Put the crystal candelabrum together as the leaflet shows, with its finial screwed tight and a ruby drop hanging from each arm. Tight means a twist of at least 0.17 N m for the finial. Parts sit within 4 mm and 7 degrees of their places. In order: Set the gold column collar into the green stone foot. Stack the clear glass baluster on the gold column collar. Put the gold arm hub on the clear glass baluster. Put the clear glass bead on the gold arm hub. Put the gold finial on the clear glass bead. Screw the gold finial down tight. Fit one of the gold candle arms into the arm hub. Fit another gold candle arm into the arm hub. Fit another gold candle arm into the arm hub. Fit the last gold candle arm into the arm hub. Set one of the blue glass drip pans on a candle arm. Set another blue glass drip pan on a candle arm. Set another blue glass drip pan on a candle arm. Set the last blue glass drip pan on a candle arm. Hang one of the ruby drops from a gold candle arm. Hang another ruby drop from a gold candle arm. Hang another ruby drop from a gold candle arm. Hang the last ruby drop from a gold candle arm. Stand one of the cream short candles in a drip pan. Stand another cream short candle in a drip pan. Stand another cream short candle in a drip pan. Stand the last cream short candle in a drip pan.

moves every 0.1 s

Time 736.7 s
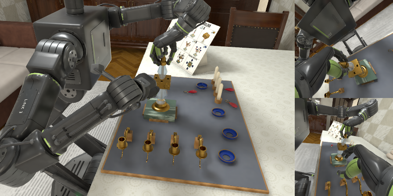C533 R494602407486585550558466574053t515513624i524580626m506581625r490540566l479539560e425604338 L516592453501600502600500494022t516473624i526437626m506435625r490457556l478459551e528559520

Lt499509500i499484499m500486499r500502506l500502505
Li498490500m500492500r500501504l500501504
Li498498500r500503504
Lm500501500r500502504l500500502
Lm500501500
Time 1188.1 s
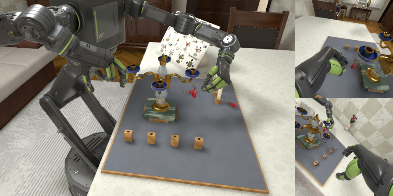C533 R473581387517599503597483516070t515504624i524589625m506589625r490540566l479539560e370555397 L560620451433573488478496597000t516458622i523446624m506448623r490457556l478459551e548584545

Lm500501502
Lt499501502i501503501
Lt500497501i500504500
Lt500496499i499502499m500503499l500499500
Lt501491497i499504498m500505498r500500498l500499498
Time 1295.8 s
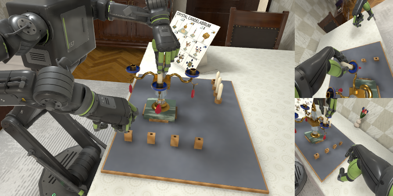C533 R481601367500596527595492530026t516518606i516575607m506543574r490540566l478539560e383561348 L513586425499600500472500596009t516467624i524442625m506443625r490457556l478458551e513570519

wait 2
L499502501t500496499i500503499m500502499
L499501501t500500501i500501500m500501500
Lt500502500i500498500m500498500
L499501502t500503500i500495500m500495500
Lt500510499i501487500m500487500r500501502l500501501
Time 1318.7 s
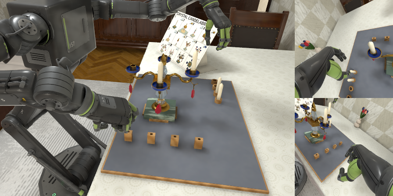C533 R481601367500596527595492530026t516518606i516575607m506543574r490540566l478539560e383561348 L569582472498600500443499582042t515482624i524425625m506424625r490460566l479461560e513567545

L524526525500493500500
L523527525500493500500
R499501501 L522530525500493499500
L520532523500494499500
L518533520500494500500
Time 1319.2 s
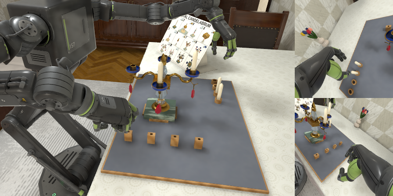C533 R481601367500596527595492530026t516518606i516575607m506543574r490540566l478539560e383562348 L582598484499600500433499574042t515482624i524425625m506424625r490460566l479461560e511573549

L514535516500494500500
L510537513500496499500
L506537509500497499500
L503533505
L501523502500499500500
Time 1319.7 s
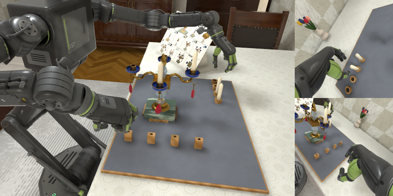C533 R481601367500596527595492530026t516518606i516575607m506543574r490540566l478539560e383562348 L587616490499600500428499569042t515482624i524425625m506424625r490460566l479461560e509581550

L500514501
L499507501
hold
hold
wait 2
L500503501
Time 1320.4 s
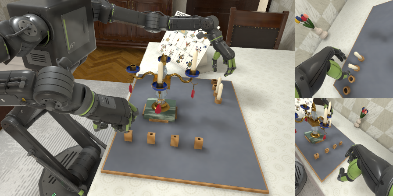C533 R481601367500596527595492530026t516518606i516575607m506543574r490540566l478539560e383562348 L587620490499600500427499569042t515482624i524425625m506424625r490460566l479461560e509583550

L500505501
L500510500
L500515500
L500519501e499502499
L500520501
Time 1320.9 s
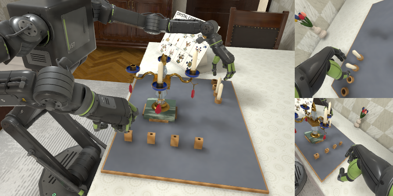C533 R481601367500596527595492530026t516518606i516575607m506543574r490540566l478539560e383562348 L588626490499600500428499569042t515482624i524425625m506424625r490460566l479461560e508585549

L500518501
L499516500
L500512501
L500507501
L499503501
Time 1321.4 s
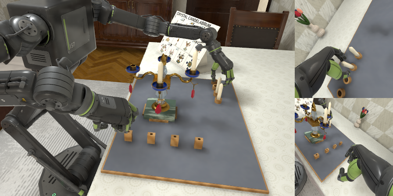C533 R481601367500596527595492530026t516518606i516575607m506543574r490540566l478539560e383562348 L588633490499600500427499569042t515482624i524425625m506424625r490460566l479461560e508588548

L499502501
hold
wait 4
L499500500
hold
hold
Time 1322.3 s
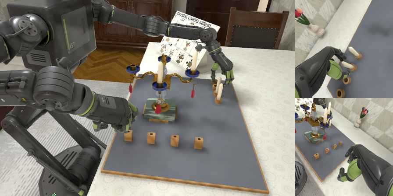C533 R481601367500596527595492530026t516518606i516575607m506543574r490540566l478539560e383562348 L588633490499600500427499569042t515482624i524425625m506424625r490460566l479461560e508588548

hold
L499501500t500495500i500504500m500505500
L498501500
L498501500i500504500
Lt500497499i500501500
Lt500499500i500501500
Lt500497500m500502500
Li500503500m500504500
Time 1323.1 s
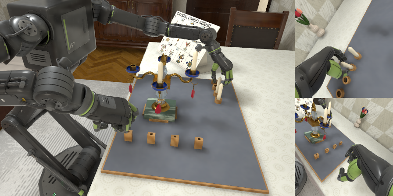C533 R481601367500596527595492530026t516518606i516575607m506543574r490540566l478539560e383562348 L587633489499600500427499569030t515475624i523430625m506430625r490460566l479461560e508588548

Lt500496500i500503500m500505500
Lt500496500i500504500m500505500
Li500503500m500505500
Lt499497500i500504500m500505500
Lt499497500i500504500m500505500
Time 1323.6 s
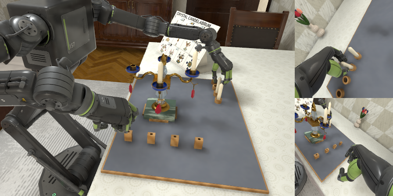C533 R481601367500596527595492530026t516518606i516575607m506543574r490540566l478539560e383562348 L587633489499600500427499569017t515470624i523436625m506439625r490460566l479461560e508588548

Lt500497500i500504500m500505500
Lt500496500i500504500m500505500
Lt500496500i500504500m500505500
Lt500501500i500504500m500499500
Lt500497499i500500499m500501499
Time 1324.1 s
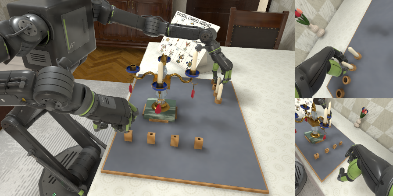C533 R481601367500596527595492530026t516518606i516575607m506543574r490540566l478539560e383562348 L587633489499600500427499569012t515468625i524441625m506443626r490460566l479461560e508588548

Lt501492498i500501499m500503498r500500498l500500499
Lm500504498r500500497l501500497
Li499503499r500500497
Lr500500497l501500497
Lr500500497
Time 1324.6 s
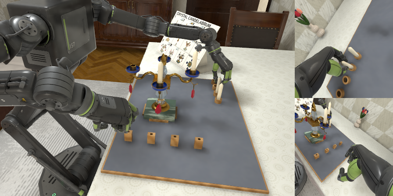C533 R481601367500596527595492530026t516518606i516575607m506543574r490540566l478539560e383562348 L587633489499600500427499569009t515466624i524439625m507444625r490460562l479461556e508588548

Lr500500497l500500498
hold
Lt500494498r500499498l500499498
hold
hold
Lm499503499r499499499l500499499
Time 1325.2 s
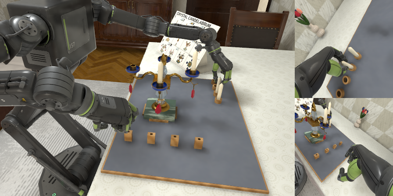C533 R481601367500596527595492530026t516518606i516575607m506543574r490540566l478539560e383562348 L587633489499600500427499569009t515466624i523439625m507444625r490459559l479460553e508588548

hold
hold
L499499501
L499496501
L499492501
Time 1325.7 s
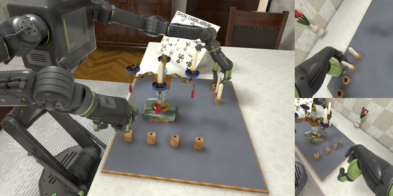C533 R481601367500596527595492530026t516518606i516575607m506543574r490540566l478539560e383562348 L587632489499600500428499569009t515466624i523439625m506444625r490459558l478459553e508588548

L500490501
L500487500
L500486500
L499487501
L499490501
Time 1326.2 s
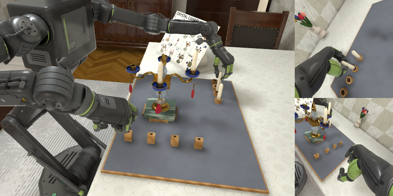C533 R481601367500596527595492530026t516518606i516575607m506543574r490540566l478539560e383562348 L587625489499600500427499569009t515466624i523439625m506444625r490459558l478459553e508585549

L499493501
L499496501
L500498501
hold
hold
hold
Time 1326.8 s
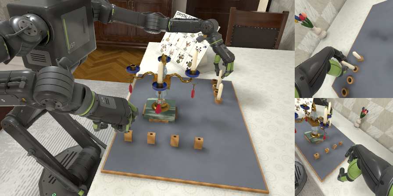C533 R481601367500596527595492530026t516518606i516575607m506543574r490540566l478539560e383562348 L587623489499600500427499569009t515466624i523439625m506444625r490459558l478459553e509584549

L499496501
L499489501t499494498r500499499
L499479501
L498471501
L497463501
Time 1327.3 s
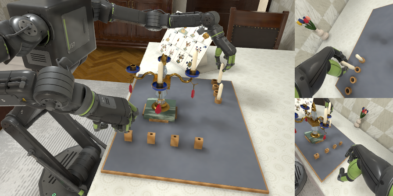C533 R481601367500596527595492530026t516518606i516575607m506543574r490540566l478539560e383562348 L587613489499600500427499569009t514466624i523439625m506444625r490458557l478459552e510581549

L494460501500501500500e504477502
L487460502500504500500
L481463503500506500500
L476465504500507500500
L473465503499508501500t500493498i499504499l500500499
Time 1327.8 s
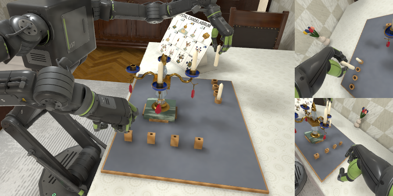C533 R481601367500596527595492530026t516518606i516575607m506543574r490540566l478539560e383561348 L578592490499600500434500575009t514466624i523439625m506444625r490458557l478459552e510572554

L470466503500508501500t500492498i499505499m500504499r500499499
L468468502500509501500
L466471500500510500500
L464476500500510500500e497488510
L461482499500511501500r500500499
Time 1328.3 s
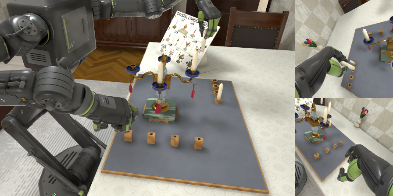C533 R481601367500596527595492530026t516518606i516575607m506543574r490540566l478539560e383561348 L560576490499600500448500585009t514466624i523440625m506444625r490457556l478459551e508568561

L458487499500512501500
L455492498500513501500
L454495497499514501500
L453497497499514501500
L452497496500514501500
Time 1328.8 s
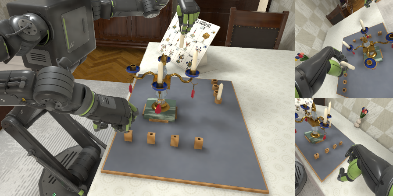C533 R481601367500596527595492530026t516518606i516575607m506543574r490540566l478539560e383561348 L536572488499600500471500596009t514466624i523440625m506444625r490457556l478459551e505568567

L453497494500514501500e499495503
L455497490500514501500
L457499484500515501500
L459500479500515501500
L459501477500515501500
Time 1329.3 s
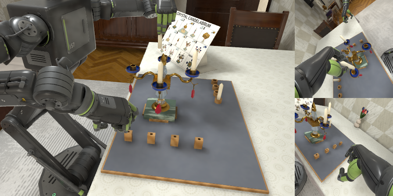C533 R481601367500596527595492530026t516518606i516575607m506543574r490540566l478539560e383562348 L513570480499600501497499600008t514466624i523440625m506444625r490457556l478459551e506568565

L459501477499516501500
L461502477499516500500
L464504476500515500500
L467507474500513501500
L471510473499511502500
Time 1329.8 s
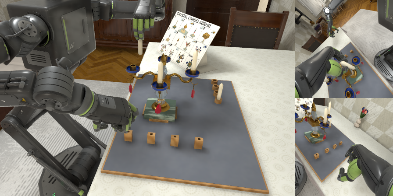C533 R481601367500596527595492530026t516518606i516575607m506543574r490540566l478539560e383562348 L493572466498600501524499597008t514466624i523440625m506444625r490457556l478459551e511568551

L479513477499508502500
L487516483500505501500
L493514490500503501500
L496509495
L498504499
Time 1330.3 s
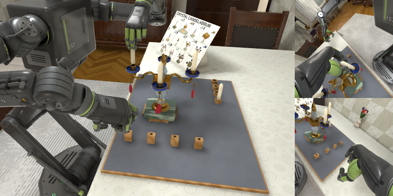C533 R481601367500596527595492530026t516518606i516575607m506543574r490540566l478539560e383562348 L488578458497600501531500595008t514466624i523440625m506444625r490457556l478459551e513572542

L499502501499500500500
hold
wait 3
Lt501492498m500504498l500499500
L499501502
hold
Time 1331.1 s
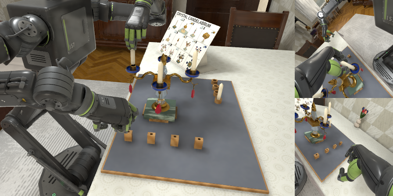C533 R481601367500596527595492530026t516518606i516575607m506543574r490540566l478539560e383562348 L488578458497600501531500595008t515466624i523440625m506444625r490457556l478458551e513572543

hold
L500502501
L500503501
L500503501
L500503501
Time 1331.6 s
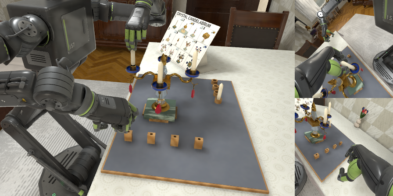C533 R481601367500596527595492530026t516518606i516575607m506543574r490540566l478539560e383562348 L488579458496600501531500595008t515466624i523440625m506445625r490457556l478458551e513573543

hold
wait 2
L499501500
L499502500
L499502500
hold
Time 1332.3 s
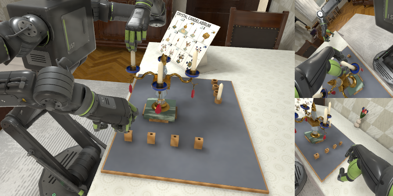C533 R481601367500596527595492530026t516518606i516575607m506543574r490540566l478539560e383562348 L488580458497600501531500595008t515466624i523440625m506445625r490457556l478458551e513573543

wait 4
L499502501
L499503501
L499504502
L499504502
L500504502
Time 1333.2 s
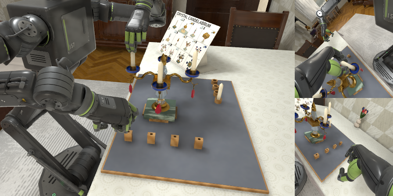C533 R481601367500596527595492530026t516518606i516575607m506543574r490540566l478539560e383562348 L488581458497600501531500595008t515466624i523440625m506445625r490457556l478458551e512574543

L500504502
L500504502
L499504501
L499503501
L500502501
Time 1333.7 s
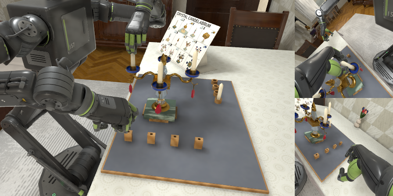C533 R481601367500596527595492530026t516518606i516575607m506543574r490540566l478539560e383562348 L488582458496600501531500595008t515466624i523440625m506445625r490457556l478458551e512575543

hold
hold
Lt500495498m500502499
L499501501r500500501l501501500
Ll501501501
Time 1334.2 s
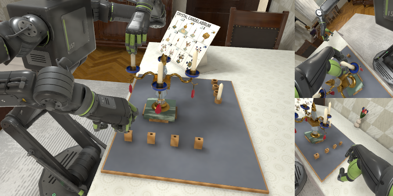C533 R481601367500596527595492530026t516518606i516575607m506543574r490540566l478539560e383562348 L488583458496600501531500595009t515466624i523440625m506445625r490457556l478458551e512575543

Li500503499
hold
hold
L499502501
L499504501
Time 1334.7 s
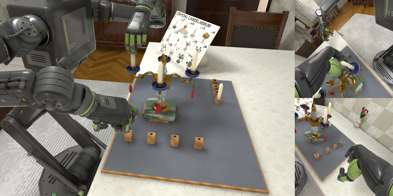C533 R481601367500596527595492530026t516518606i516575607m506543574r490540566l478539560e383562348 L488583458496600501531500595009t515466624i524440625m506444625r490457557l478459552e512575543

L499505502
L499505502
L499505501
L500505501
L500505502
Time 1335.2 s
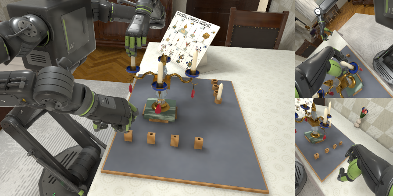C533 R481601367500596527595492530026t516518606i516575607m506543574r490540566l478539560e383562348 L488585458497600501531500595009t515466624i524440625m506444625r490457557l478459552e512576544

L500505502
hold
L499503501
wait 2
Lt501493498i499504498
Lt501492498i499505498l500500499
Lm500503499r500500499
Ll500499499
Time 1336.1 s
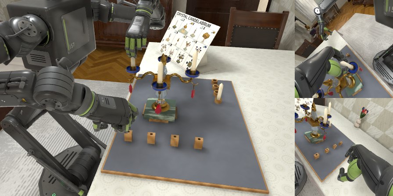C533 R481601367500596527595492530026t516518606i516575607m506543574r490540566l478539560e383562348 L488586458496600501531500595008t515466624i524440624m506445625r490457556l478459551e512577544

Lt501492498
L500501502t501496499i499502499m500501499
L500500502t500500499i499500500m500499500l500501500
Lt500502500i500498500m500498500r500500501
L499500501t500504500i501496500m500496500
Lt500510500i501489500m500485500r500501502l500500501
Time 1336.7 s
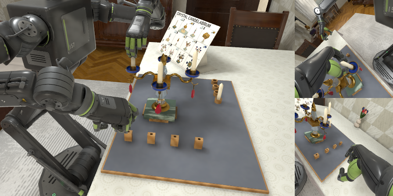C533 R481601367500596527595492530026t516518606i516575607m506543574r490540566l478539560e383562348 L489586458496600501531500595013t515468624i524438625m506442625r490457557l478459551e512577544

Lt500513500i500486500m500482500l501501503
Lt500510501i500491501r500502506l501502506
hold
Lr500500504
Lr500500502l500500503
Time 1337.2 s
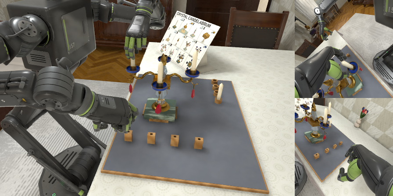C533 R481601367500596527595492530026t516518606i516575607m506543574r490540566l478539560e383562348 L488586458497600501531500595041t515481625i524425626m506425625r490459563l478461557e512577544

L500499501r500500502l501500502
L500497501r500500502
L499491501r500500502l500500501
L499482501l500500501
L499476501
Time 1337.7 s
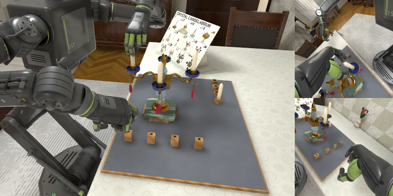C533 R481601367500596527595492530026t516518606i516575607m506543574r490540566l478539560e383562348 L489581458496600501531500595042t515481625i524425626m506424625r490459566l479461559e512574543

L499475501
L499480501
L499486501
L500493502
hold
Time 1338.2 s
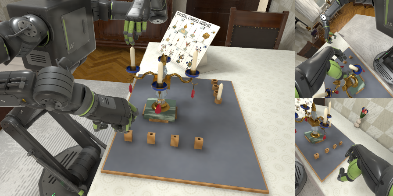C533 R481601367500596527595492530026t516518606i516575607m506543574r490540566l478539560e383562348 L488571457497600501531500595042t515481625i524425626m506424625r490459566l479461560e513568540

L499500502
hold
L499501501
L501501503
L504501507500498499500
L510499514500496499500
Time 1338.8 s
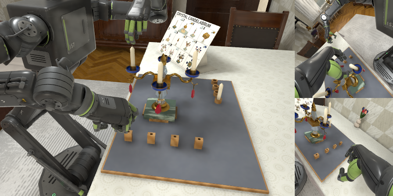C533 R481601367500596527595492530026t516518606i516575607m506543574r490540566l478539560e383562348 L489571459497600501530500595042t515481625i524425626m506424625r490459566l479461560e513568541

L516498522500494499500
L522497529500491499500
L527498533500489499500e491494533
L532499532500488499500
L536500528500486499500
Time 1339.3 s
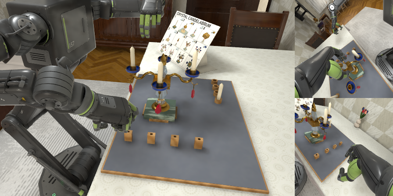C533 R481601367500596527595491530026t516518606i516575607m506543574r490540566l478539560e383561348 L503569473499600500514500599041t515481625i524425626m506424625r490459566l479461560e509567557

L540502524500485500500
L541503520500485500500
L543506517501484500500
L544507515501484500500
L544508513500484499500
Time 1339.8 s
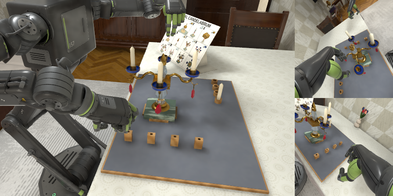C533 R481601367500596527595492530026t516518606i516575607m506543574r490540566l478539560e383561348 L526571483498600501485499599041t515481625i524425626m506424625r490459566l479461560e506568565

L544509510500485499500
L544513505500486499500
L543517500500487499500
L542519497500487499500
L541521495500487499500
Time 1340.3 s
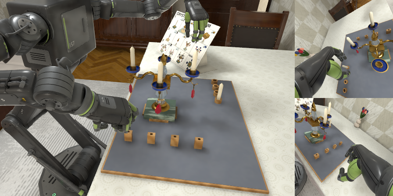C533 R481601367500596527595492530026t516518606i516575607m506543574r490540566l478539560e383561348 L550579485498600500459499591041t515481625i524425626m506424625r490459566l479461560e507570562

L540522494500488499500
L540522494500488499500
L539524494500488499500e507499481
L538525492500489499500
L534528491499489499500
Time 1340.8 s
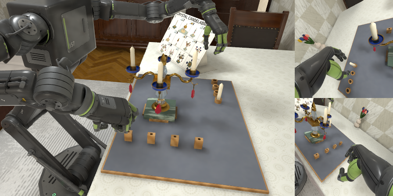C533 R481601367500596527595492530026t516518606i516575607m506543574r490540566l478539560e383561348 L572591482498600500440498580041t515481625i524425626m506424625r490459566l479461560e510572552

L528533489499490499500
L523538489500491499500
L519541490500493499500
L513541492500495499500
L506538494500497499500
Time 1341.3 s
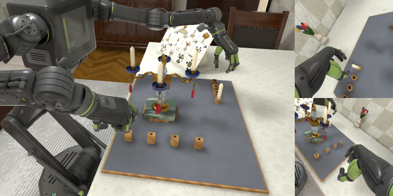C533 R481601367500596527595492530026t516518606i516575607m506543574r490540566l478539560e383561348 L584611477498600500429498570041t515481625i524425626m506424625r490459566l479461560e511578542

L501530496499498499500
L500520499
L500511501
hold
hold
